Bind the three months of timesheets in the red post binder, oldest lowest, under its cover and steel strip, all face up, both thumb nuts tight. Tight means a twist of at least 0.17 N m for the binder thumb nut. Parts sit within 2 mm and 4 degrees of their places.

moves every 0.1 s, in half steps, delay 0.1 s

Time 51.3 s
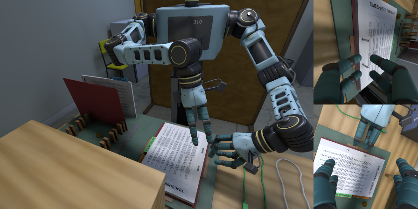C535 R523580335520595475492476403112t518434631i519566631m481566631r481434631e457537401 L540607330438572529435431531014t518515631i519484631m481484631r481515631e605565385

hold
hold
B500501500
B499508502
B497522505
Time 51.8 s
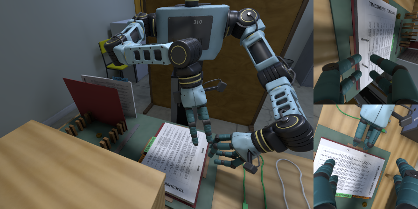C535 R523580335520595475492476403112t518434631i519566631m481566631r481434631e457537401 L540607331438572529434431531014t518515631i519484631m481484631r481515631e605565385

B495536509
B494545512
L512498501 B494548513
B494545511
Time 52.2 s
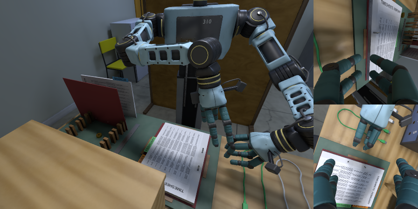C535 R540580333521595476494476403112t518434631i519566631m481566631r481434631e473537398 L556607329437573528434431529014t518515631i519484631m481484631r481515631e621565385

B495536509
B497523506
hold
hold
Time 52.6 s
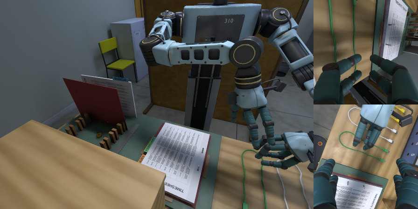C535 R561580332521595476497476403112t518434631i519566631m481566631r481434631e490538395 L578607328436572526433431527014t518515631i519484631m481484631r481515631e639565386

hold
hold
hold
hold
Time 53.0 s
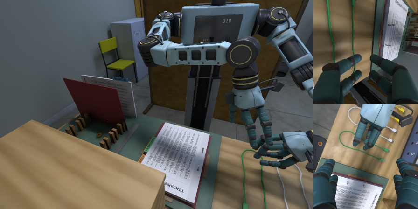C535 R559580332522595476497476403112t518434631i519566631m481566631r481434631e490537395 L576607328436573526433431527014t518515631i519484631m481484631r481515631e639565386

hold
hold
R489496509500510497500t500502500i500498500m500498500r500503500 L492496504494502501500
R481494516501522496500t500512500i500488500m500488500r500512500 L491494506490504503500
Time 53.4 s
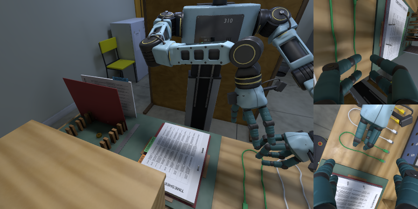C535 R560580332521595476497476403112t518434631i519566631m481566631r481434631e491537395 L577607328436572526433431527014t518515631i519484631m481484631r481515631e640565386

R467490528500540493500i500488500 L486488510482510504500
R452486539500558490500t500510500i500489500m500489500r500511500 L477484511474514509500
R439484547499572487500t500510499i500489499m500490499r500511499 L471480513469516509500
R430480553502582487500t500511500i500489500m500489500r500511500 L467478516465518512500
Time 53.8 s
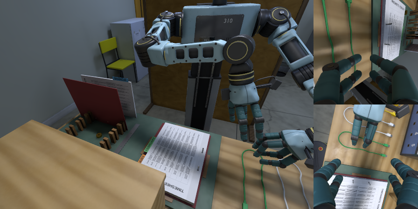C535 R556578335520594472478476405092t518446632i519554631m481555632r481445631e485538396 L575606329435573523436432536014t518515631i519484631m481484631r481515631e641566387

R426478555503586485500t500511500i500489500m500489500r500511500 L467478516462518512500
R425478557506588485500t500512500i500488500m500488500r500512500 L467478516462518512500
R424478558507588483500t500511500i500488500m500489500r500511500 L467478516462518512500
R421478559509588484500t500511500i500488500m500489500r500511500 L467478516460518511500
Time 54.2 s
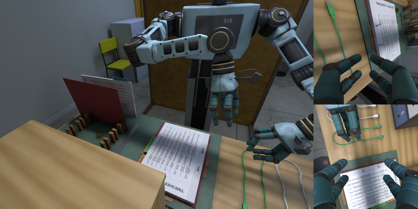C535 R544575343513593465437481425066t518459631i519542631m481542631r481458631e473540402 L570602331433573515445438555014t518515631i519484631m481484631r481515631e644568390

R417476561510586483500t500512500i500488500m500488500r500512500e448512539 L467478518460518511500
R414476562513586482500t500511500i500488500m500488500r500512500 L467478518460518511500t500506500i500494500m500494500r500506500
R407476564514586480500t500506500i500495500m500495500r500505500 L467478518462518512500t500518500i500482500m500482500r500518500
R403476566516586482500t500503500i500495500m500494500r500506500 L467478518461518514500t500529500i500471500m500471500r500529500
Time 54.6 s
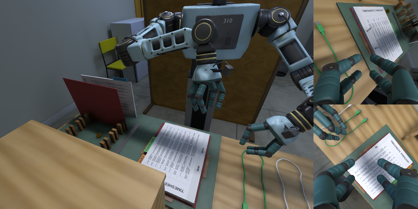C535 R531571352506594465408492463038t518474631i519528631m481529632r481471631e464541408 L564599333430571506454449573017t518516631i519483631m481483631r481516631e646570393

R398476567517586480500t500504499i500495499m500494499r500506499 L467478518461518514500t500535500i500464500m500464500r500536500
R394474569517586480500t500509498i500487497m500487497r500513497e432482572 L469476519459518513500t500534500i500465500m500465500r500535500
R389474573517586480500t500500499i500499500m500499500r500501500e427468585 L469476519460516511500i500475499m500475499r500525499
R385474578517586480500t500497500 L469476519460516511500
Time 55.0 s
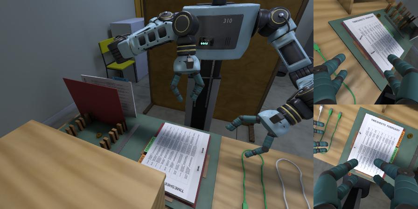C535 R515568363502596471401505509025t518480631i519521631m481521631r481479631e454541418 L559596335425566498466464587090t518555632i519448633m481448633r481552633e648572396

R381474580517586480500t500495501 L469478519460516511500r500506499
R379474583516586482500m500502500 L469478519460516511500e499516519
R376476584515588486500 L470478521460516511500
R374476587514588490500 L470476521461516514500
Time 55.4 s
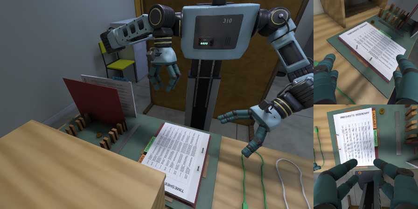C535 R497564376501597478417514554029t518477631i519522631m481523631r481477631e442535436 L554592338421560491475483595111t518566631i519434631m481434631r481566631e649574398

R374478587515588496500 L470476521461514514500
R376480588514588500500 L470476521459514513500
R378484587514588508500 L470478521460514511500
R381488587512588514500 L472476522460514511500
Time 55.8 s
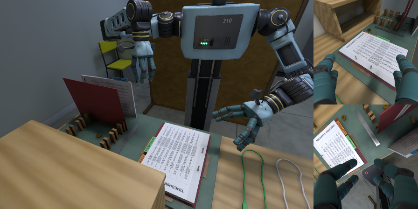C535 R476561389497599485453512587030t518477631i519523631m481523631r481477631e437527459 L548588341416552485484503599111t518566631i519434631m481434631r481566631e649576401

R386494583512586521500 L473478520460512511500
R392500578513584527500 L473478520463512510500
R403506571514578532500 L478482516470510508500
R414510562513572537500 L483486513478508506500
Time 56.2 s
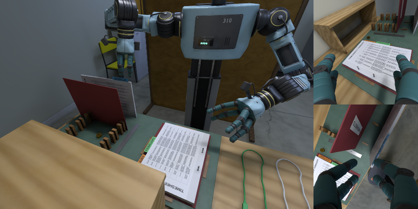C535 R457560403483599496498504600030t518477631i519523631m481523631r481477631e439519475 L544584344412543481491524597111t518566631i519434631m481434631r481566631e649578404

R435512547511556533500
R454510533509542526500
R473506520506524516500
hold
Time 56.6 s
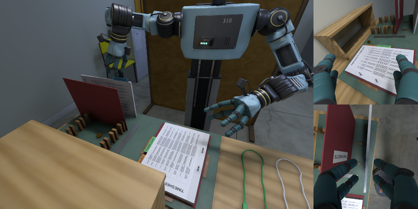C535 R445562411468594511532500595030t518477631i519523631m481523631r481477631e440516478 L541583345410539480493533594111t518566631i519434631m481434631r481566631e648578404

hold
hold
hold
hold
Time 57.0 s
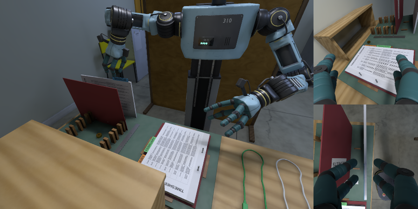C535 R443562413465593514537500593030t518477631i519523631m481523631r481477631e440516478 L541583345410539480493533594111t518566631i519434631m481434631r481566631e648578404

hold
R504498501 L504498501
R507498500 L507500500
hold
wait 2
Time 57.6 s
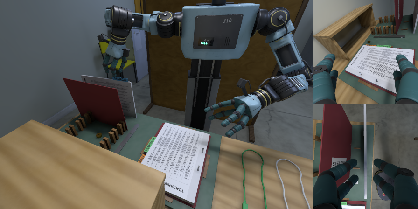C535 R444562412465593514537500593030t518477631i519523631m481523631r481477631e440516478 L542583345410539480493533594111t518566631i519434631m481434631r481566631e649578404

hold
R498510503
R494522505
R488538506499502502500
R484550508
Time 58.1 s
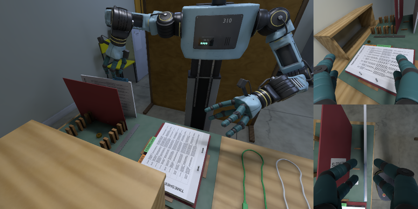C535 R443564413465593514537500593030t518477631i519523631m481523631r481477631e440516478 L542583345410539480493533594111t518566631i519434631m481434631r481566631e649578404

R481554509
R480556510
R481554509
R483552510
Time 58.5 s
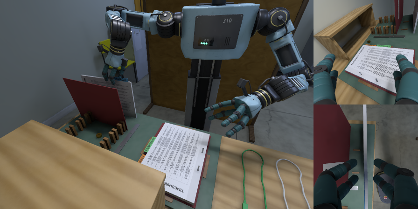C535 R440573414465593514537500593030t518477631i519523631m481523631r481477631e441515480 L542583345410539480493533594111t518566631i519434631m481434631r481566631e649578404

R487542508
R490530507
R497516505
R499508504
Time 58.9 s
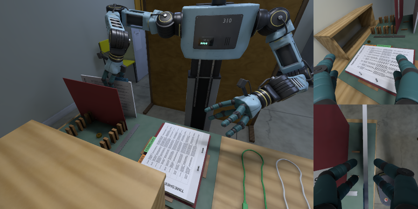C535 R437580415465593514537500593030t518477631i519523631m481523631r481477631e441514481 L542583345410539480493533594111t518566631i519434631m481434631r481566631e649578404

hold
Rt500505500i500495500m500496500r500505500
hold
Rt500505500i500495500m500496500r500506500
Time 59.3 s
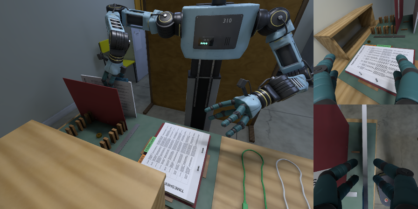C535 R437581415465593514537500593026t518479631i519521631m481521631r481479631e441514481 L542583345410539480493533594111t518566631i519434631m481434631r481566631e649578404

Rt500505500i500495500m500496500r500506500
Rt500505500i500495500m500496500r500505500
Rt500505500i500495500m500496500r500506500
Rt500505500i500495500m500496500r500506500
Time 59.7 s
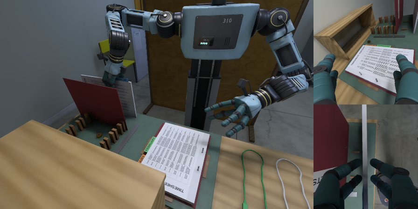C535 R437581415465593514537500593014t518485631i519515631m481517631r481485631e441514481 L542583345410539480493533594111t518566631i519434631m481434631r481566631e649578404

Rt500505500i500495500m500496500r500506500
Rt500505500i500495500m500496500r500506500
Rt500505500i500495500m500496500r500506500
Rt500501500i500499500m500496501r500500499
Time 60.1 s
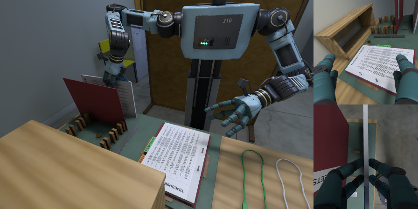C535 R437581415465593514537500593004t518491631i519511632m481512631r481491632e441514481 L542583345410539480493533594111t518566631i519434631m481434631r481566631e649578404

Rt500502499i500496498m500499499r500503498
Rt500512494i500480490m500483492r500519490
Rt500523487i500466478m500469480r500534478
Rt500528481i500459467m500461470r500541467
hold
Rr500539468
Rt500526483
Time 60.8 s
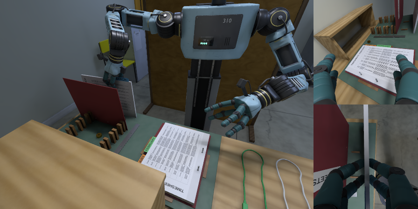C535 R437581415465593514537500593000t518493630i519510631m481510630r481494631e441514481 L542583345410539480493533594111t518566631i519434631m481434631r481566631e649578404

hold
R503496500
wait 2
R503496502
hold
R503496502500500500500
hold
R503492502
R503488502
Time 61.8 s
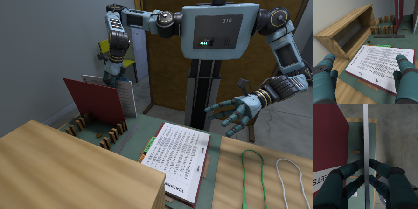C535 R437581415465593514537500593000t518493630i519510631m481510630r481494631e441514481 L542583345410539480493533594111t518566631i519434631m481434631r481566631e649578404

R503474502
R503456502
R513436502500498497500
R529420501497496490500 L503498502
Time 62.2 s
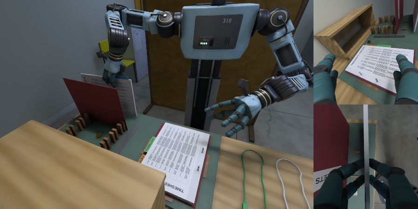C535 R437578415466593514537500593000t518493630i519510631m481510630r481494631e442513481 L542583345410539480493533594111t518566631i519434631m481434631r481566631e649578404

R557414499497490480500e501506508
R586416497496486468500e498514503
R615424494495480455500
R637428487496474443500
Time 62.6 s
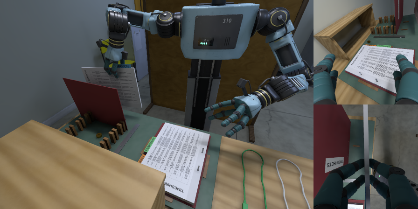C535 R444565414474596510534499594000t518493630i519510631m481510630r481494631e442513483 L542583345410539480493533594111t518566631i519434631m481434631r481566631e649578404

R647430480498468437500
R651430475499464436500
R647432467499458436500
R641434461499454436500
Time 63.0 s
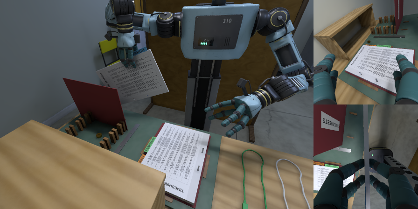C535 R467554411503600506517493598000t518494630i519510631m481510630r481494631e440517477 L542583345410539480493533594111t518566631i519434631m481434631r481566631e649578404

R629438454495450438500
R615444449491448440500e495540393
R597454447485444445500e502532405
R580466447477444449500t500525484i500459467m500462469r500538469e508528420
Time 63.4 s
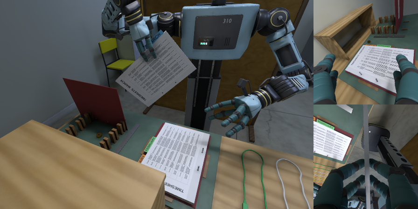C535 R488545404534594509488495599000t518494630i519510631m481510630r481494631e437525460 L542583345410539480493533594111t518566631i519434631m481434631r481566631e649578404

R561480445469444453500
R544494443461446458500
R529508442455448460500
R516522443448454463500
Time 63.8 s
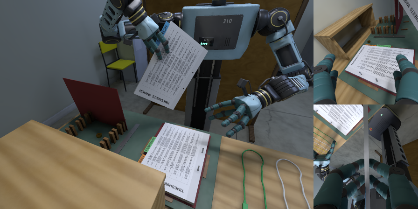C535 R499541394554584510459515590000t518493630i519510631m481510630r481494631e438529449 L542583345410539480493533594111t518566631i519434631m481434631r481566631e649578404

R504538446441460465500
R496554448436468466500
R489568453432478468500
R487580456431490470500
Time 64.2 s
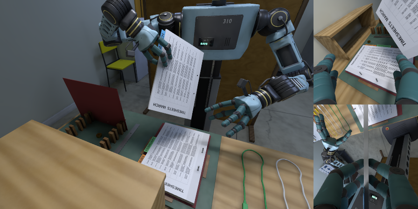C535 R501546385568574502446549568000t518493630i519509631m481510630r481494631e438532451 L542583345410539480493533594111t518566631i519434631m481434631r481566631e649578404

R486588461429500472500
R486594465431510473500
R486596468434516475500
R487598471440524477500
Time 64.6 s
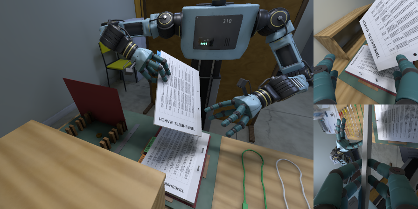C535 R500559378579557480454578542000t518493630i519509631m481509630r481493631e437529463 L542583345410539480493533594111t518566631i519434631m481434631r481566631e649578404

R485596472447528477500t500526483i500460468m500463471r500539468
R487596473452530478500
R488598472456532476500
R493602468460534474500
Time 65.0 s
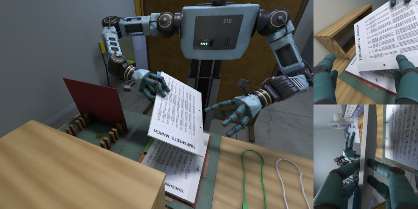C535 R498573372582536456469593519000t518492631i519509630m481509629r481493631e437527467 L542583345410539480493533594111t518566631i519434631m481434631r481566631e649578404

R496604465461534472500
R498602462464534472500i500461469m500464473r500540467
R500590466470530473500
R501570471476524478500
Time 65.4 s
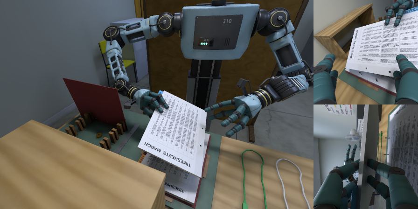C535 R496588366577512437486599502000t518492631i519508630m481508629r481492631e439540463 L542583345410539480493533594111t518566631i519434631m481434631r481566631e649578404

R503548482484516484500
R503526492
hold
hold
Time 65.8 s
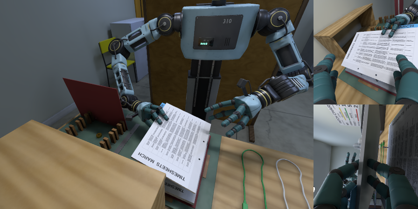C535 R496597362570498429495600493000t518492631i519508630m481508629r481492632e443553461 L542583345410539480493533594111t518566631i519434631m481434631r481566631e649578404

R502500501498502499500
hold
hold
R502504501495500497500
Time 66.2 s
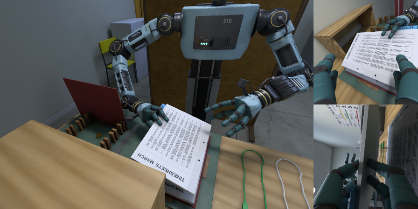C535 R496598361569497428496600492000t518492631i519508630m481508629r481492632e443554461 L542583345410539480493533594111t518566631i519434631m481434631r481566631e649578404

R503512500495500494500i500461470r500541465
R503524500493500490500
R503532500491500489500
R503532500491500489500
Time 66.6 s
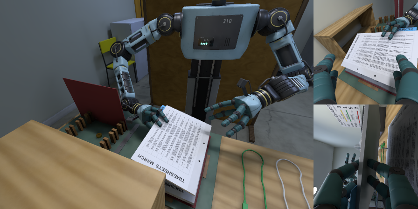C535 R496600361569494428498600491000t518492631i519508630m481508629r481492632e444556460 L542583345410539480493533594111t518566631i519434631m481434631r481566631e649578404

R503526500491500491500
R503520500m500465474r500541466
R502514501
R497510498498498499500
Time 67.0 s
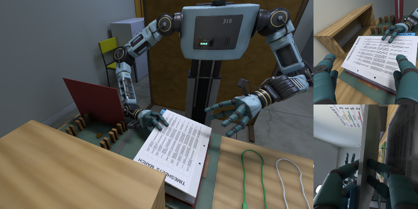C535 R496605361569488429503599487000t518492631i519508630m481508629r481492632e448562458 L542583345410539480493533594111t518566631i519434631m481434631r481566631e649578404

R494508498
R501504498498500499500
R510502503498504499500
R513500502t500528482i500462471r500541465
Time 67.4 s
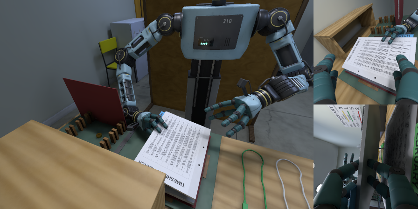C535 R495607360570488429503599487000t518492631i519508630m481508629r481492632e449564457 L542583345410539480493533594111t518566631i519434631m481434631r481566631e649578404

R513498502498500499500
R508498506500500500500
R505498511502502501500
R493498507500500503500
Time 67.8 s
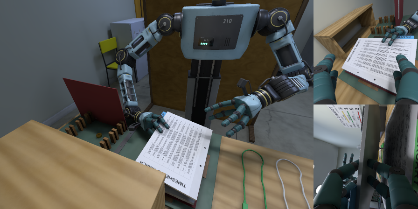C535 R497607360569488428503599487000t518492631i519508630m481508629r481492632e449564457 L542583345410539480493533594111t518566631i519434631m481434631r481566631e649578404

R487498501500496503500
R491498496502496504500
R501500496505500503500
R506500499507502507500m500466475r500541464
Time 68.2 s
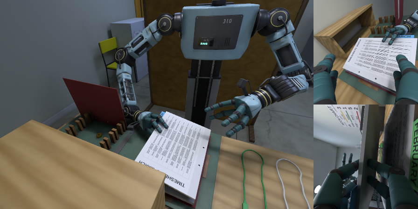C535 R496607361570490429502599488000t518492631i519508630m481508629r481492632e448563458 L542583345410539480493533594111t518566631i519434631m481434631r481566631e649578404

R508500503509504509500
R506502502512502514500
R503502502514502515500
R503500502511502513500
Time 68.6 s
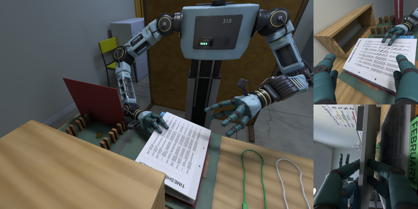C535 R496608361569497428497600493000t518492631i519508630m481508629r481492631e447561459 L542583345410539480493533594111t518566631i519434631m481434631r481566631e649578404

hold
hold
R504498501
hold
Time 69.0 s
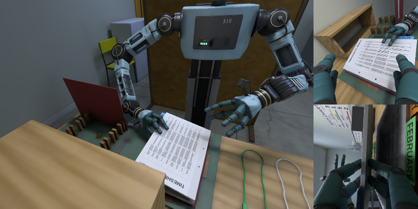C535 R496608361568504427492600498000t518492630i519509630m481509629r481493631e445558459 L542583345410539480493533594111t518566631i519434631m481434631r481566631e649578404

hold
R504500501505500503500t500515492i500478488m500481489r500524485
R504502501508500506500t500499500i500499500m500500499r500500501
R503504502517500510500t500498500i500502500m500502500r500498500
R503506502524500515500t500496500i500503500m500503500r500496500
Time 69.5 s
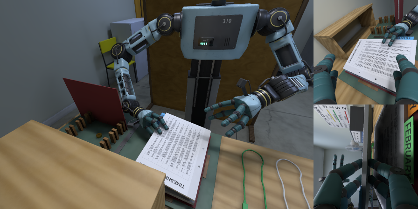C535 R496609361568508427490600501003t518491631i519511631m481511629r481492632e445557459 L542583345410539480493533594111t518566631i519434631m481434631r481566631e649578404

R503508502529500518500t500494500i500504499m500505500r500493499
R500508503532502520500t500497500i500501499m500503500r500496499
R495510507533502523500t500494500i500505499m500508501r500493499
R491512509533502526500t500493501i500507500m500510501r500493500
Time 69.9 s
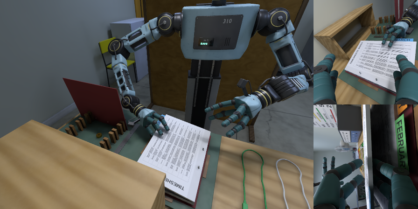C535 R496611361566526430481597517013t518487631i519516631m481517630r481486631e443552459 L542583345410539480493533594111t518566631i519434631m481434631r481566631e649578404

R488512513532502528500i500508500m500511501
R487512515530500527500t500496500i500506499m500508500r500496500
R485508521527500527500t500498500
R481504526524500525500i500500499m500503500
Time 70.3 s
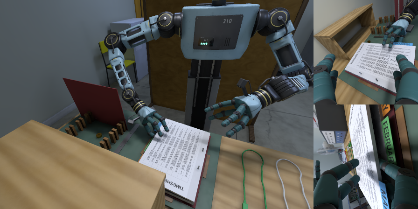C535 R494614363561547436468588534029t518480631i519525631m481526631r481480631e440544457 L542583345410539480493533594111t518566631i519434631m481434631r481566631e649578404

R479502529522502521500i500497500
R477498533520500520500i500496501m500503501e491448499
R477498535519500518500
R480496538519500518500
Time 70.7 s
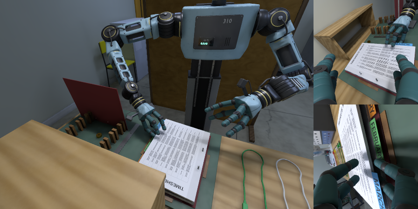C535 R491614367554561442458579544027t518479631i519523631m481526631r481479631e438536456 L542583345410539480493533594111t518566631i519434631m481434631r481566631e649578404

R486492544522500521500
R491484550527500524500t500498500i500501500m500502500r500498500
R497468559530506524500m500499500
R502450570531512522500m500497499
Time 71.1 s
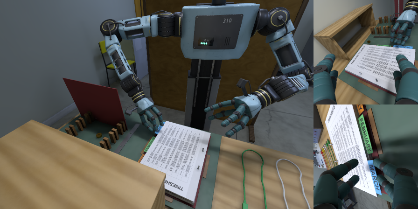C535 R489613375547573451450568553027t518478631i519522631m481530632r481478631e437530459 L542583345410539480493533594111t518566631i519434631m481434631r481566631e649578405

R499422580531518512500m500494500
R490396586529524501500
R468380586530526489500m500496500
R446372579531524481500
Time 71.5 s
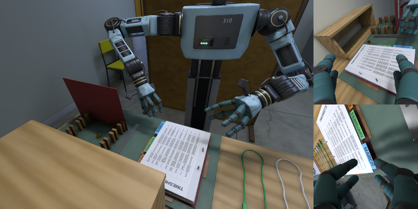C535 R487601387538583459453556569029t518477631i519523631m481525632r481477631e439529474 L542583345410539480493533594111t518566631i519434631m481434631r481566631e649578405

R425370567531524478500
R406372556529526477500
R393376544527530480500
R381382535526536484500
